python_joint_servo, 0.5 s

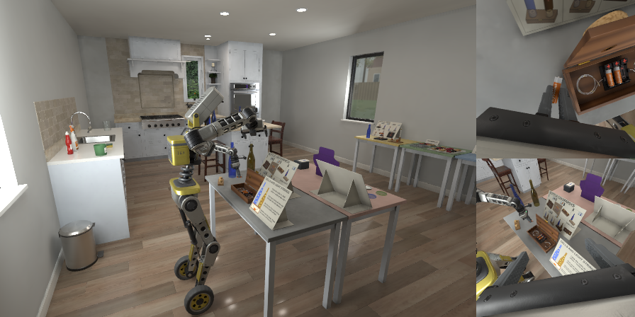R joints 58 125 -33 113 -24 71 -57, 303 -358 534, 53 59 -61, 81 -57 14, 110. L joints 56 50 -77 102 -117 66 22, 455 192 97, 20 -18 -96, -51 -86 5, 13. Torso joints 449. Base. Camera -366 -1578 777, 40 88 -26, 91 -42 0
right.servo_j([1.011, 2.174, -0.580, 1.971, -0.414, 1.238, -0.996])
right.gripper.move(0.110)
left.servo_j([0.970, 0.878, -1.341, 1.784, -2.043, 1.148, 0.383])
left.gripper.move(0.013)
torso.move(0.449)
base.move(0.000, 0.000, 0.000)

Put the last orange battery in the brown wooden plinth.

right.servo_j([1.007, 2.173, -0.573, 1.967, -0.413, 1.241, -0.993])
left.servo_j([0.956, 0.579, -1.376, 1.905, -2.269, 1.398, 1.110])
left.gripper.move(0.000)
torso.move(0.447)
